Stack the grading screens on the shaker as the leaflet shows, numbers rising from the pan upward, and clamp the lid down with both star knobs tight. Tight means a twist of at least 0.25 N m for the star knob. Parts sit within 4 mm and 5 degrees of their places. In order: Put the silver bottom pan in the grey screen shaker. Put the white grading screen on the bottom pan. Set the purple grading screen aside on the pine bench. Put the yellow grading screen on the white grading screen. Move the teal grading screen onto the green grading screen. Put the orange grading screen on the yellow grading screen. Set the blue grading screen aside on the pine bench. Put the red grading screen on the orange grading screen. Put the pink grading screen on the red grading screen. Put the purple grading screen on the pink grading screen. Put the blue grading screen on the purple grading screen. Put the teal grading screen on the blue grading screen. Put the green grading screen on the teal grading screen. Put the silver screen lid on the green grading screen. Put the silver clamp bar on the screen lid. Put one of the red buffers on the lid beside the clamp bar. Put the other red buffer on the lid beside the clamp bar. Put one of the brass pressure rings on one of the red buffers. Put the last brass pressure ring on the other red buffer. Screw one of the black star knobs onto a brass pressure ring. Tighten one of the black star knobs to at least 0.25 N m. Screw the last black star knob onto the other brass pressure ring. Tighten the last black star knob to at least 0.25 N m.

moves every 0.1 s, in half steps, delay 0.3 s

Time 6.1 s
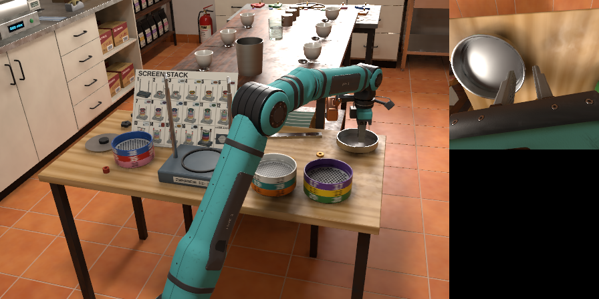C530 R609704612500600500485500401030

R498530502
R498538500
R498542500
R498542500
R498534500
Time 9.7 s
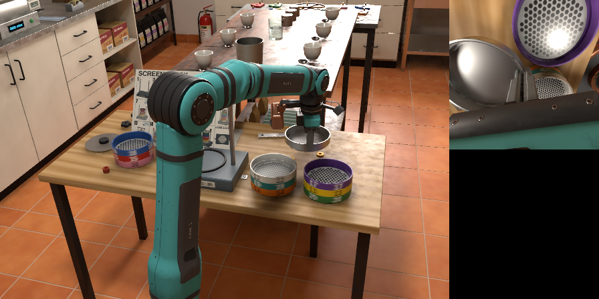C530 R551688571501600500496500400003

R359496390500474502500
R353502400500472502500
R347506414500472502500
R341510441500472502500
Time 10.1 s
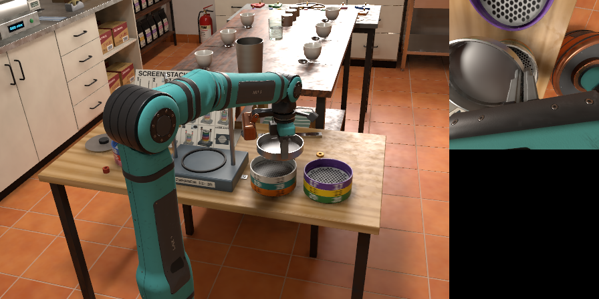C530 R529687554501600500510500400003

R334512475502474502500
R334514516501482502500
R340518553
R355520585501504502500
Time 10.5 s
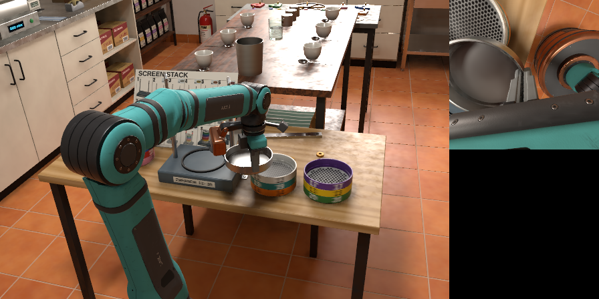C530 R505688541501600500525500403003

R371522610501520503500
R394524624501534503500
R419526625501546502500
R444526612502550502500
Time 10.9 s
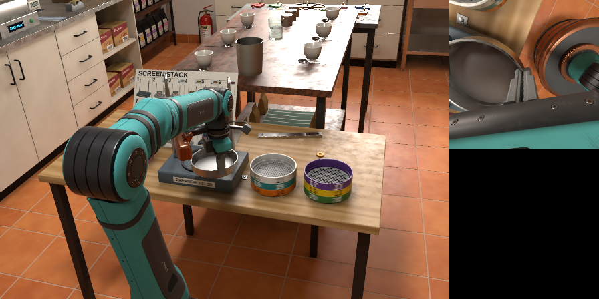C530 R480691549501600500528499404003

R465524592504550503500
R482520569504544500500
R493512548504532500500
R498506530502522500500
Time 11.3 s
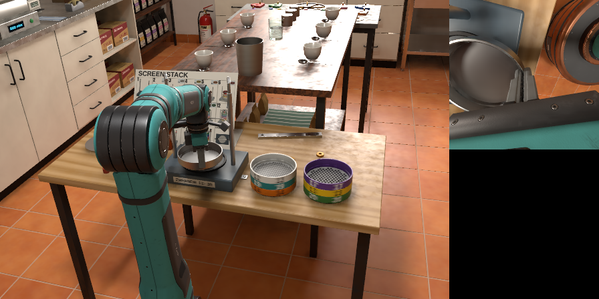C530 R468696568501600499504499400003

hold
hold
hold
hold
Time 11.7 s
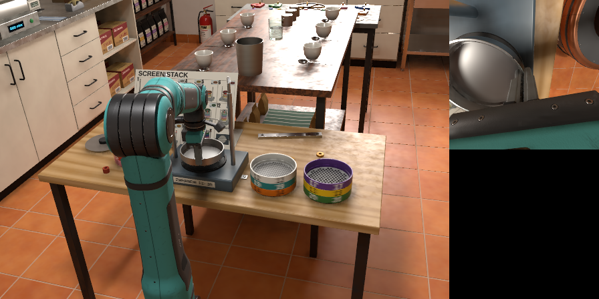C530 R466698575500600500486500401003

hold
hold
R502498498
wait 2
R500502500
R498508502
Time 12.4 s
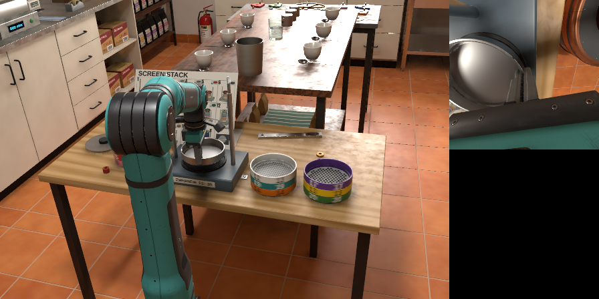C530 R466699576500600500485500401003

R498516502
R500518500
R500518498
R500516498
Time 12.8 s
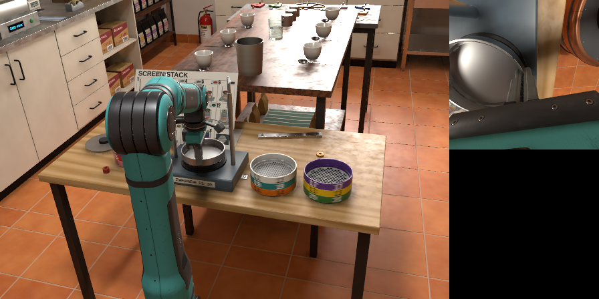C530 R466700576500600500485500401003

R500512498
hold
hold
hold
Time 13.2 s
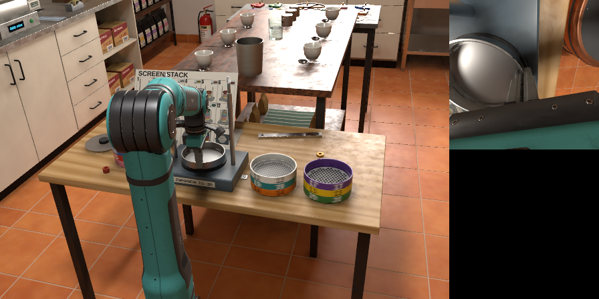C530 R466703576500600500485500401003

hold
R500496498500500500523
hold
hold
hold
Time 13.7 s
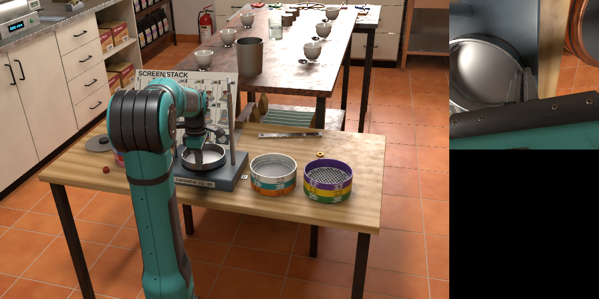C530 R466704576500600500485500401004

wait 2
R500486498
R502474498
R502456498
R503444495
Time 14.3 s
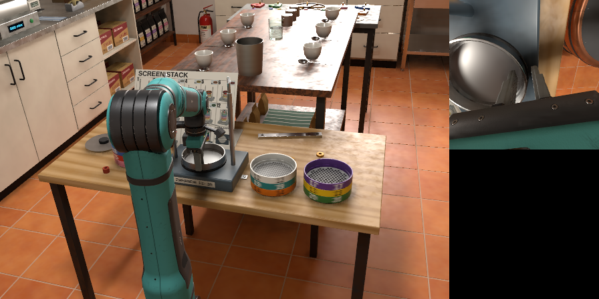C530 R466703576500600500485500401026

R512440488
R527442476
R554460456500498500500
R582478439500498500505
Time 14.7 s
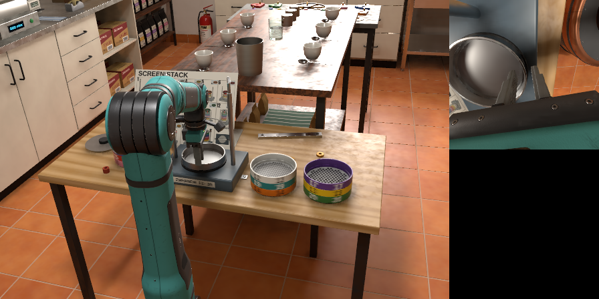C530 R467696576500600500485500401026

R615492429
R637496426
R654500430
R660502435
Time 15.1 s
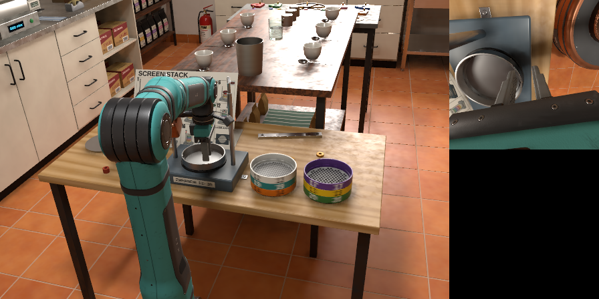C530 R478691568500600500486500401031

R658506443500502498500
R648508451
R628506461
R606504468
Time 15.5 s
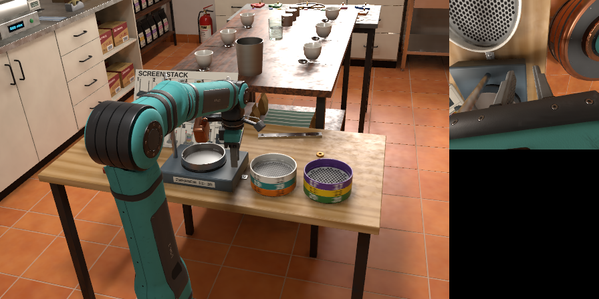C530 R506692557499600500486500401031

R577502476
R552502484
R529500492
hold
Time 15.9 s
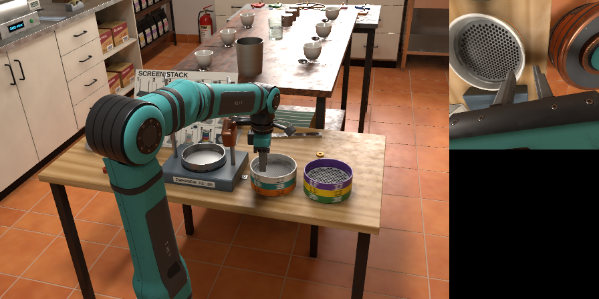C530 R521693553499600500485500401031

hold
R500498498
hold
hold
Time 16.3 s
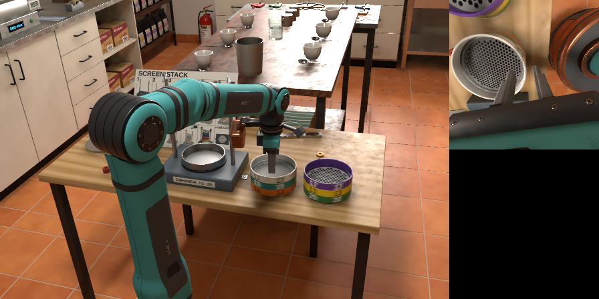C530 R525693552500600500485500401031

hold
hold
R498498498
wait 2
R498508498
R498518498
R498532498
R498538500
R500540500
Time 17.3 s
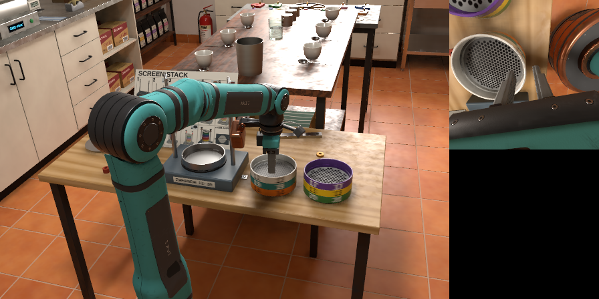C530 R524694552500600500485500401031

R500540498
R500534498
R498526498
R498516498
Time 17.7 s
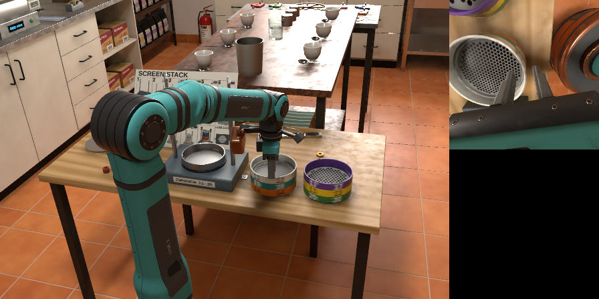C530 R524700552500600500485500401031

hold
R500502498
hold
hold
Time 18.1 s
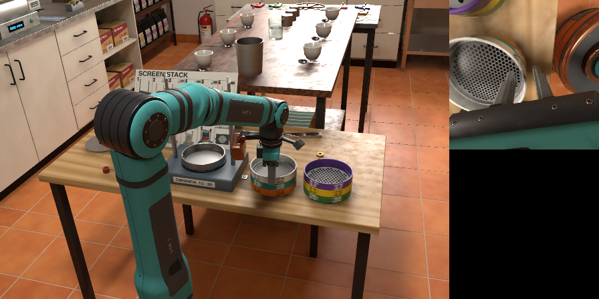C530 R524704552500600500485500401031

R500498500500500500469
hold
hold
R498498498
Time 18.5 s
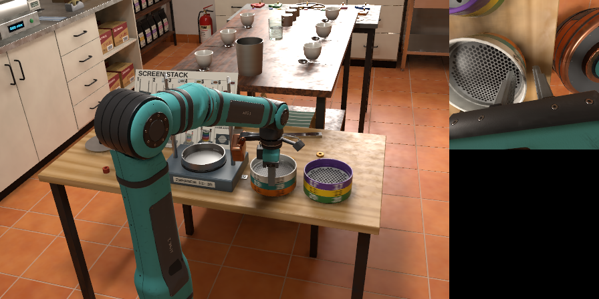C530 R524705552500600500485500401029

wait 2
R500492498
R500480498
R495462497
R487444492
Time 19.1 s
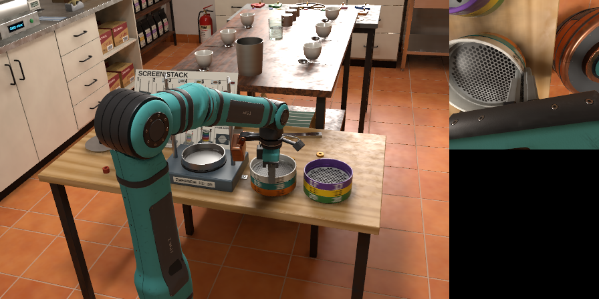C530 R524705552500600500485500401003

R465440481
R436446467502498500500
R402458452
R374464439
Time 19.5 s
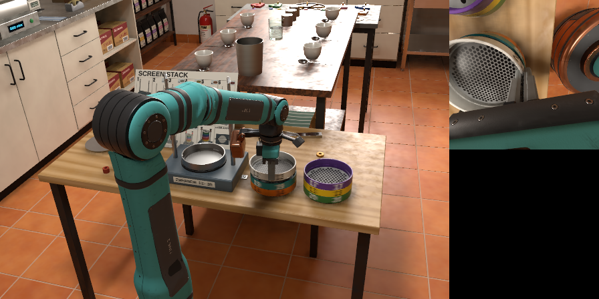C530 R523699551500600500485500401003

R353468442500494502500
R339470457500490502500
R337476487500486502500
R340482524500482502500
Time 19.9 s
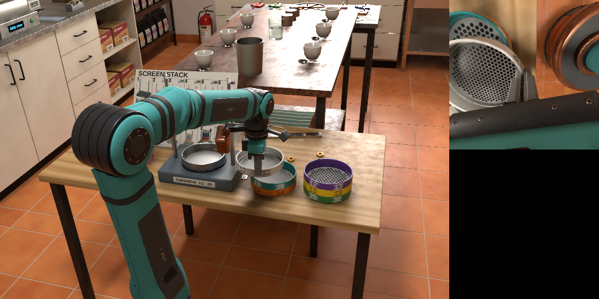C530 R508692544501600500486500401003

R356488566500480502500
R373492603500482502500
R401500626
R430508637502502502500
